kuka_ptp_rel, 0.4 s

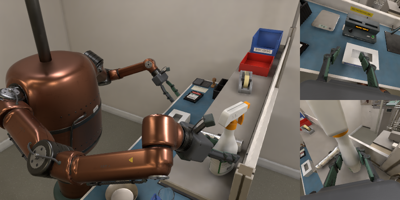R joints 78 34 -27 44 -91 68 -40, 831 -69 1360, 49 68 -55, 81 -58 0, 51. L joints -31 40 49 110 -105 69 -28, 344 618 1056, 71 0 -71, 0 -100 0, 74. Torso joints 532. Camera 917 -644 1864, -44 73 -52, 86 51 -1

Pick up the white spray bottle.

R: PTP_REL {A1 -0.79, A2 4.82, A3 -0.03, A4 11.98, A5 -0.17, A6 2.50, A7 9.60}
R: GRIP(36.5)
L: PTP_REL {A1 -0.14, A2 -0.11, A3 0.11, A4 0.11, A5 0.07, A6 -0.02, A7 -0.07}
